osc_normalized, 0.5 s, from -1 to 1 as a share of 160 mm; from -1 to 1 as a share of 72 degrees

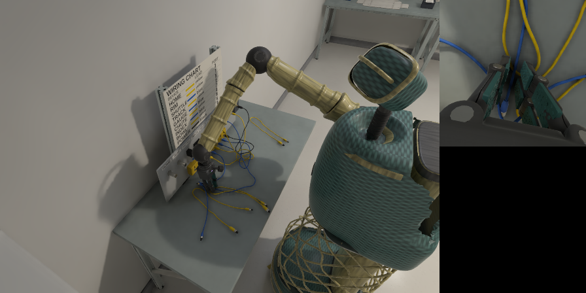R 643 124 21, -14 0 -99, -4 100 0, 19. Base. Camera 192 824 1109, 35 -63 -70, -90 -44 -5

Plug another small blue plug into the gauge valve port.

[0.176, 0.006, -0.003, -0.001, 0.001, 0.006, 0.65, 0.000, 0.000, 0.000]
